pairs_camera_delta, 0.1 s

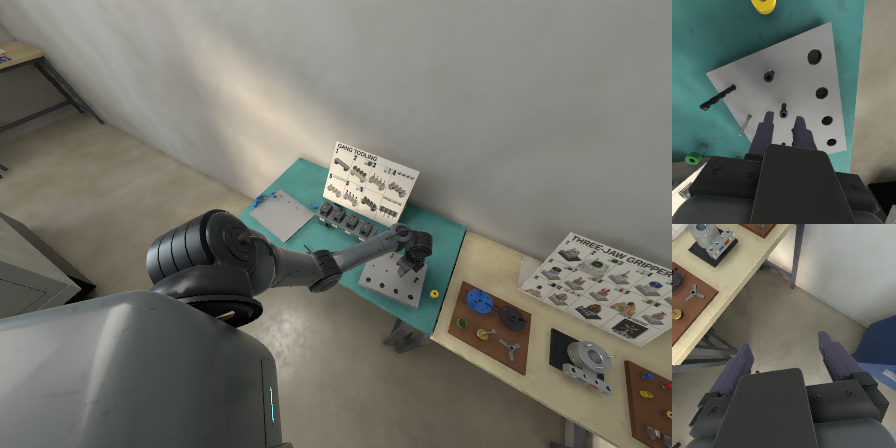R 431 613 424, 62 41 67, 20 74 -64, 94. L 275 185 900, 0 56 83, -81 49 -34, 29. Base. Head 76 56. Camera 1800, 0 -56 -83

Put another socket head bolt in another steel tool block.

R: position x=+0 y=+0 z=+0 | L: position x=+0 y=+8 z=+13 rotation rx=-0.1 ry=-0.1 rz=+0.0 | base forward=+0 left=+0 turn_left=+0.0
